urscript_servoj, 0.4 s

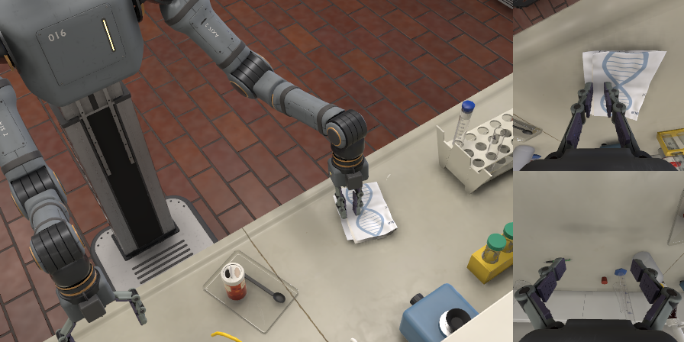R joints 44 0 82 0 -111 0, 642 -217 1066, 27 0 -96, 0 100 0, 106. L joints 27 23 77 25 -96 -23, 582 361 915, 17 -5 -98, 32 95 1, 19. Torso joints 789. Camera 1173 -160 2029, -56 28 -78, 53 84 -8
servoj([0.7742, 0.0000, 1.4354, -0.0041, -1.9305, -0.0019]) # right
rq_move(0) # right
servoj([0.4777, 0.3989, 1.3482, 0.4298, -1.6686, -0.4021]) # left
rq_move(208) # left
set_torso([0.789])

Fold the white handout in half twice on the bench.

servoj([0.7749, -0.0006, 1.4343, -0.0048, -1.9301, -0.0020]) # right
servoj([0.4663, 0.3799, 1.3705, 0.3632, -1.6674, -0.1194]) # left
